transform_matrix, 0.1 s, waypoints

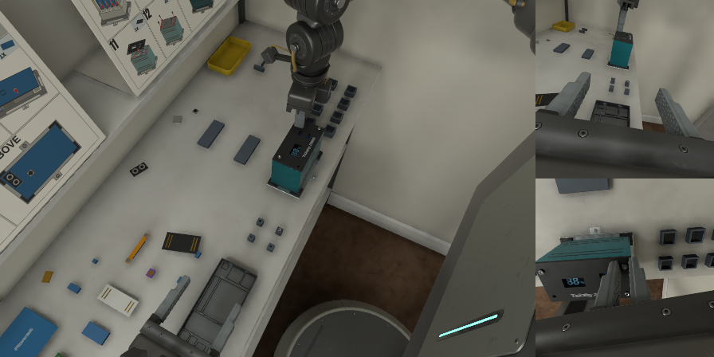R 458 -274 964, 1 0 -100, 27 -96 0, 13. L 382 135 983, 12 -98 -14, -99 -12 0, 84. Base. Camera 239 205 1585, 27 -43 -86, -83 -56 2
right matrix: 0.963 0.270 0.008 0.458 0.270 -0.963 0.002 -0.274 0.009 0.000 -1.000 0.964; gripper: 0.013
left matrix: 0.020 -0.993 0.116 0.382 -0.135 -0.117 -0.984 0.135 0.991 0.004 -0.136 0.983; gripper: 0.084
base: 0.000 0.000 0.000

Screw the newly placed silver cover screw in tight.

right matrix: 0.965 0.263 0.011 0.458 0.264 -0.965 -0.002 -0.274 0.010 0.004 -1.000 0.965; gripper: 0.000
left matrix: 0.020 -0.993 0.116 0.381 -0.135 -0.117 -0.984 0.134 0.991 0.004 -0.136 0.983
